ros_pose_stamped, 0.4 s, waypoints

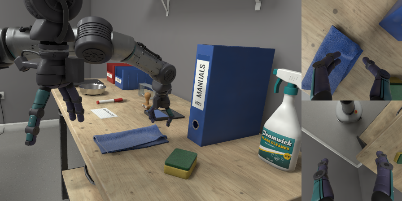R 326 20 202, 0 0 -100, 0 100 0, 83, tips 0 -50 96, 8 49 97, -8 49 97. L 366 470 70, -2 26 -97, 98 -20 -8, 39, tips 0 26 96, 8 -25 96, -8 -25 97. Camera 550 -258 337, -28 92 -26, 95 31 6
right_pose: {position: {x: 0.3257, y: 0.0203, z: 0.2024}, orientation: {x: 0.000, y: 1.000, z: 0.000, w: 0.001}}
right_gripper: {position: 0.0832}
right_thumb: {thumb_x: 0.0000, thumb_y: -0.0498, thumb_z: 0.0961}
right_index: {index_x: 0.0076, index_y: 0.0490, index_z: 0.0969}
right_middle: {middle_x: -0.0076, middle_y: 0.0490, middle_z: 0.0969}
left_pose: {position: {x: 0.3656, y: 0.4701, z: 0.0700}, orientation: {x: -0.772, y: -0.622, z: -0.074, w: 0.108}}
left_gripper: {position: 0.0393}
left_thumb: {thumb_x: 0.0000, thumb_y: 0.0257, thumb_z: 0.0963}
left_index: {index_x: 0.0076, index_y: -0.0250, index_z: 0.0965}
left_middle: {middle_x: -0.0076, middle_y: -0.0249, middle_z: 0.0967}

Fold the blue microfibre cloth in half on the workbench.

right_pose: {position: {x: 0.3255, y: 0.0206, z: 0.2024}, orientation: {x: 0.000, y: 1.000, z: 0.000, w: 0.001}}
left_pose: {position: {x: 0.3511, y: 0.4879, z: 0.0387}, orientation: {x: -0.775, y: -0.627, z: -0.026, w: 0.075}}
left_gripper: {position: 0.0399}
left_thumb: {thumb_x: 0.0000, thumb_y: 0.0255, thumb_z: 0.0963}
